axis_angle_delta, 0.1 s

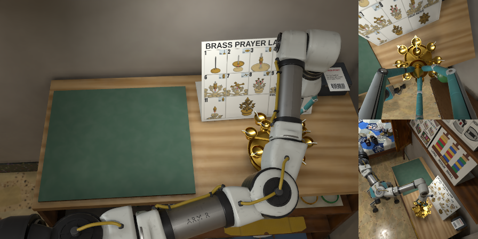R 435 -752 255, 0 0 -100, -77 -64 0, 23, tips 0 -18 198, 16 8 198, -13 13 198. Base. Camera -172 -360 1183, 55 -6 -83, -7 -100 3

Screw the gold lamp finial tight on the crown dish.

position: -0.1 0.0 -0.3; rotation: 0.00 0.00 -1.00 17.1; gripper: 2.5; thumb: 0.0 2.5 -0.9; index: -4.1 -0.3 -1.6; middle: 2.2 -3.6 -1.6
base: 0.0 0.0 0.0
